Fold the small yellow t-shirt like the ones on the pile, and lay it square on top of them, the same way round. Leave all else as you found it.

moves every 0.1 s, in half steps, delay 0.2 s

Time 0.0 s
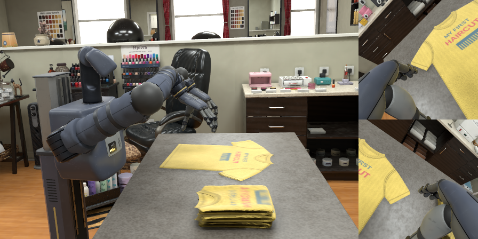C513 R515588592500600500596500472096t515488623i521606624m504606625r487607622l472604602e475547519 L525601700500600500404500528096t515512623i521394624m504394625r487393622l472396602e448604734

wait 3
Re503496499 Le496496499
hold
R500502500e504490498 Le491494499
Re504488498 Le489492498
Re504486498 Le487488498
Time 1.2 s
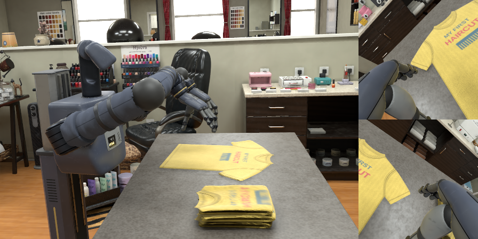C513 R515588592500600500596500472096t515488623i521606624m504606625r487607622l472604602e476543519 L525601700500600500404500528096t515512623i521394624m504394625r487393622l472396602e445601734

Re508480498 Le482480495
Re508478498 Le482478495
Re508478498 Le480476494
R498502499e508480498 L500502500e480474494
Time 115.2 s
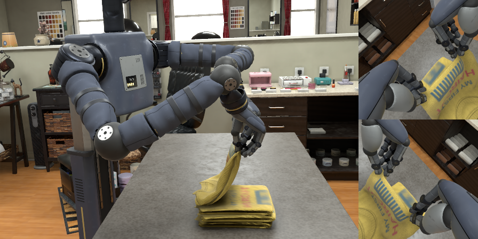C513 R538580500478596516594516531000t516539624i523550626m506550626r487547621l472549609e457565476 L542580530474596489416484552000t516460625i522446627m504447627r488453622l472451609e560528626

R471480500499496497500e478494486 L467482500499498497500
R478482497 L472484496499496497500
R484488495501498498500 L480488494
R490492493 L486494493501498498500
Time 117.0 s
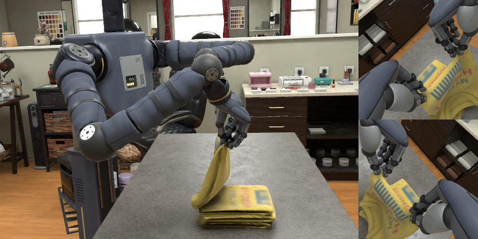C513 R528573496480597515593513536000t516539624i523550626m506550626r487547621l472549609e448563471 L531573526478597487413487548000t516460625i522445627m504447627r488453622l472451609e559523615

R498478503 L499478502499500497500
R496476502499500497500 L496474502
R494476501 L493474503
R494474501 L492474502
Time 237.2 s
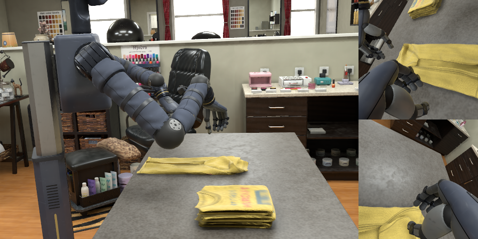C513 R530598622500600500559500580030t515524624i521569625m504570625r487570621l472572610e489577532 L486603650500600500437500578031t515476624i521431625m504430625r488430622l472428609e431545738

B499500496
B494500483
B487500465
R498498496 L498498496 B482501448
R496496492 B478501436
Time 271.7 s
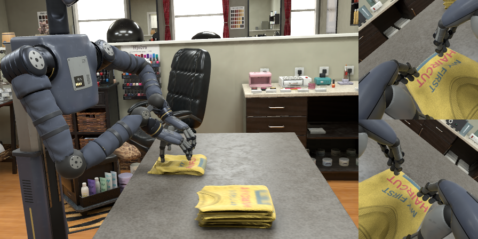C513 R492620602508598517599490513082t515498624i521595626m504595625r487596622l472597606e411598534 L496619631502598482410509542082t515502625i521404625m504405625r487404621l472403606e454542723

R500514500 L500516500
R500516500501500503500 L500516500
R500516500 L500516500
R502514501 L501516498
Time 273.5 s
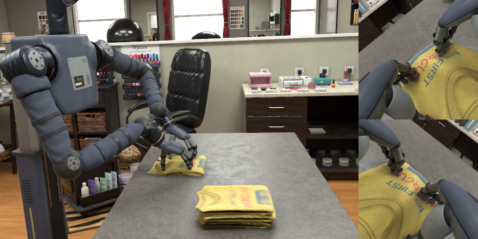C513 R492629603505598517599493513082t515498624i521595626m504595625r487596622l472597606e409599535 L497629631500599483409507541082t515502625i521404625m504405625r487404621l472403606e455548720

Lt501500499
R498502499
hold
R499502497
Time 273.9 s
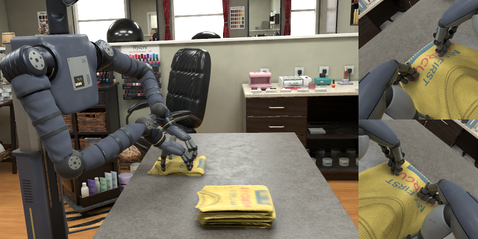C513 R492629603503598517599495513082t515498625i521595626m504595625r487596622l472597606e410599535 L497630631498598483409505541082t515502625i521404625m504405625r487404621l472403606e456548720

R499502494 L499500494
R496502488 L496500488t500500501
R494502484r501500500 L495502482m499500500
R496500481 L493502481e512508489
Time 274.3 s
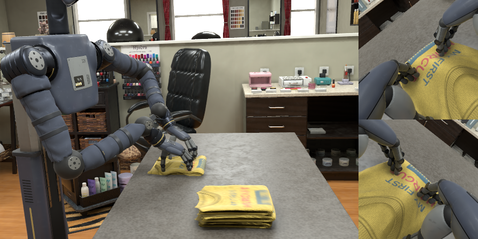C513 R492630602503598517599495513082t515498625i521595626m504595625r487596622l472597606e410599534 L497630631498598483409505541082t515502624i521404625m504405625r487404621l472403606e456549720

R494500480 L492500480e510510488
R494500480r499500500 L493500478
R494500484 L493502481
R494500487 L495500485m501500500
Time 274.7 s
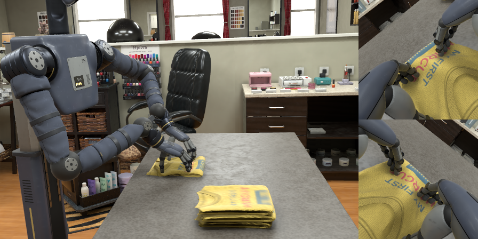C513 R491629599503598517599495513082t515498625i521595626m504595625r488596622l472597606e408599531 L496630627498598483409505541082t515502624i521404625m503405625r487404621l472403606e457551718

L497500491
Rt500500499 Lt501499500
R501500498
hold
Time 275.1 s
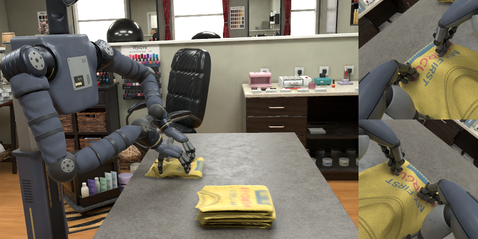C513 R489629596503598517599495513082t515498625i521595626m504595625r487596622l472597606e406599529 L494630624498598483409505541082t515502624i521404625m504405625r487404621l472403606e458553716

Lt501500500
hold
Rt499500501
hold
R501500498
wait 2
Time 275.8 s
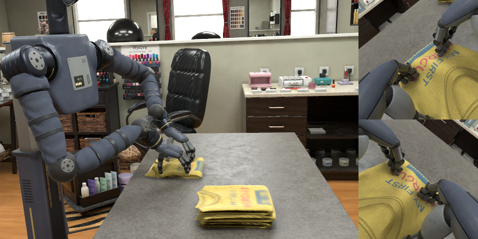C513 R490629596503598517599495513082t515498624i521595626m504595625r487596622l472597606e406599529 L494630624498598483409505541082t515502624i521404625m504405625r487404621l472403606e458553716

hold
R498502492 L498500492
R495502482 L495500482
R494502477 L492500476
R492500476 L491500473
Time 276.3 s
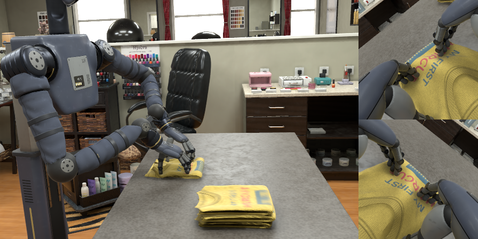C513 R489629595503599517599495513082t515498625i521595626m504595625r487596622l472597606e406599529 L494630624498598483409505541082t515502624i521404625m504405625r487404621l472403606e458553716

R493500474 L491500473
R491500473e491496473 L491500473
R491500473 L493502474
R491502470 L493504471
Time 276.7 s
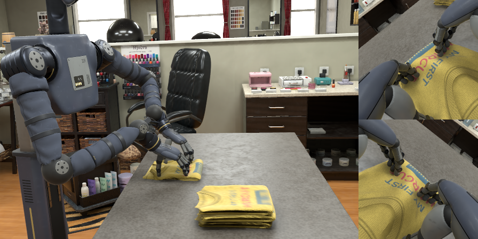C513 R488629589503598517599495513082t515498625i521595626m504595625r487596622l472597606e404599525 L492629618498598483409505541082t515502624i521404625m504405625r487404621l472403606e459557713

R492502468t499499499 L492504468
R492500468 L490502467
R490502467 L490502467
R490502467 L490502467
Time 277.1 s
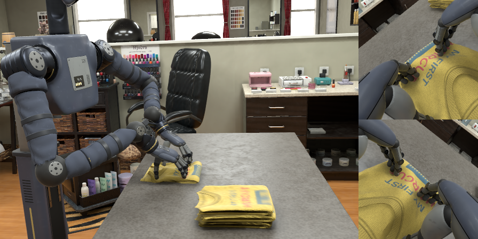C513 R486629584503598517599495513082t515498624i521595626m504595625r487596622l472597606e401598519 L491630613498598483409505541082t515502624i521404625m504405625r487404621l472403606e461562709

R490502465t499500500 L490502465e513522470
R491500463 L488500463
R491500463 L488500463502498501500
R489502462500498500500t500500501 L489502462
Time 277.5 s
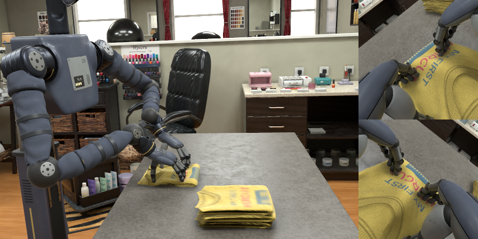C513 R484630576503598517599495513082t515498624i521595626m504595625r487596622l472597606e398596513 L489630605498598483409505541082t515502624i521404625m504405625r487404621l472403606e463567704

R488502463 L490502460
R488502463 L489502462
R488502463 L486502462m499500500
R489500462r500497500l500499501 L486502462
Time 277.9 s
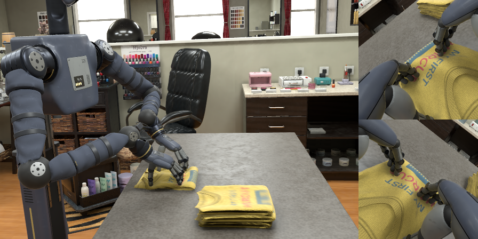C513 R482630568503598517599495514082t515498625i521595626m504595625r487596622l472597606e394594507 L486630597497599483409504540082t515502624i521404625m504405625r487404621l472403606e465573697

R489498462t500504500i500498500m500499500r500494500l500495502 L486502462
R489500462t500509501i500495501m500497500 L488502463e506518466
R489500462 L489502462m501500500e507516464
R490500460t500504500i500497500r500498500l500499500 L487500461e504518462
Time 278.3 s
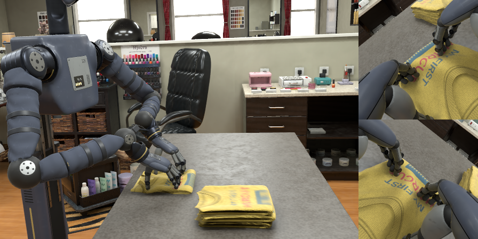C513 R479629560503598517599495514079t515501625i521594626m504595625r487592622l472592608e390591501 L483630589497599483409504540082t515502624i521404625m503405625r487404621l472403606e465578689

R490502460t500499500i500500499r500498500 L487502461e502520461
R488502463t500497499r500498500 L487502461e500520460
R488502463m500499500r500497500l499502499 L489500459e500518460
R489500462l499502499 L487500461498498499500t501501500e500516460
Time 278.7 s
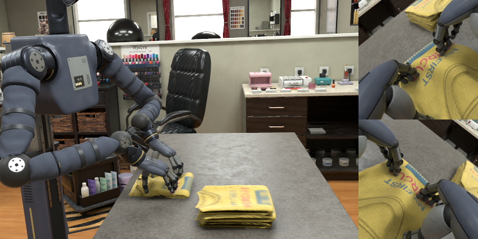C513 R477630552503598517599495514071t516505625i521590626m504592625r487589622l473587610e386587495 L481630581497599483408504540082t515502624i521404625m504405625r487404621l472403606e466581681

R489500462i500499500m500498500r500497500l499502499 L489502462
R491500463500498500500l499502499 L489502462
R490502465r500498500 L488502463m500499500
R488500463m500499500l499502499 L490502465
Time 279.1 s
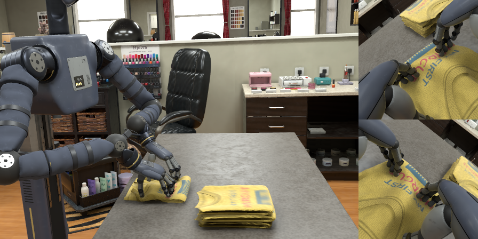C513 R475629545503598517599495514073t516503625i521591625m504591625r487587622l473585610e381583490 L479630574498598483408505539082t515502624i521405625m504405625r487404621l472403606e467585673

R488502463 L490502465t501500500
R490502465r500499500 L490500467
R490502467 L490500467r501500501
R492500468 L490500467t501499501
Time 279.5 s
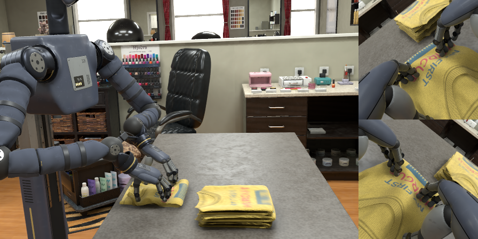C513 R472630536503598517599495515072t516503625i521590625m504590625r488586622l473583611e378578485 L476630565498598483408505539083t515502624i521405625m504405625r487404621l472403606e466588665

R491500470e492472480 L490500467e500502467
R493500471 L491500470
R493500471 L491500473
R493500474 L490502475t500499500i500503500m500501500r499505499l500505502
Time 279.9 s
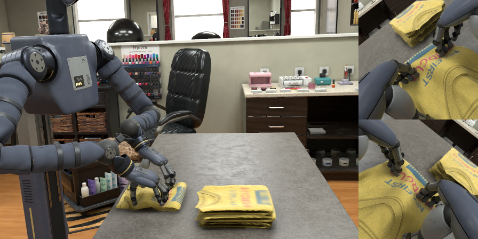C513 R470629530503598517599495515072t516503625i521590625m504590625r488585622l473583611e375573481 L474630558498598483408505539082t515502625i521405625m504404625r488404622l472403606e465589658

R492500476 L490502475t500494501i500505501m500502500r499506499
R492502476 L492502476t500490501i500507501m500504500
R492502476 L492500476t501492500r500503500l500502501
R493500478 L494502480500498500500t501496500i500502500
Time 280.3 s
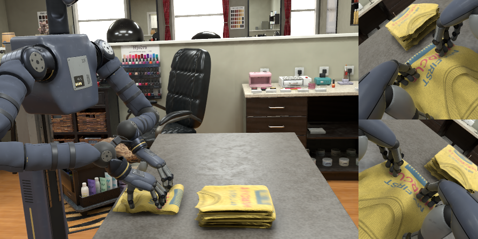C513 R469629524503598517599495515072t516503625i521590625m504590625r488585622l473583611e373569478 L472630553498598483408505539077t514499626i521408626m504406625r487409621l472408608e464590652

R497500486 L496500488t501500499r500503500l501503501
Lt500502499m500501500r500504500l501503501
Ll500503500
Li500501500m500502500r500503500l500503500
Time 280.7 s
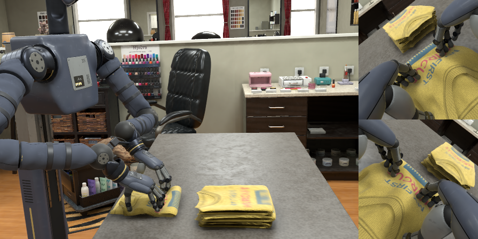C513 R468629521503598517599495515072t516503625i521590625m504590625r488585622l473583611e371566476 L471630550498599483408504539069t515494625i521411626m504408625r487412621l472410609e463590648

L500502500m500502500r500503500
Lt500501500l500501500
R499500502
L499504502m500501500l500501500
R499502502
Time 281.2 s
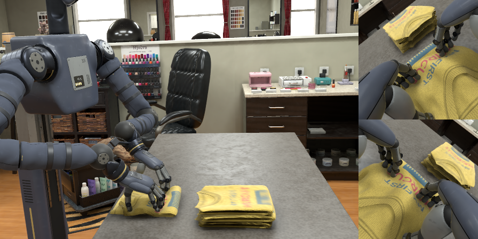C513 R468629521503598517599495515072t516503625i521590625m504590625r488585622l473583611e371566476 L471630550498598483408505539069t515496625i521412626m504410625r487416621l473414609e463590648

hold
Lt500501500
L500502500
R499500497502498501500 L499502497
R497500491 L497502491
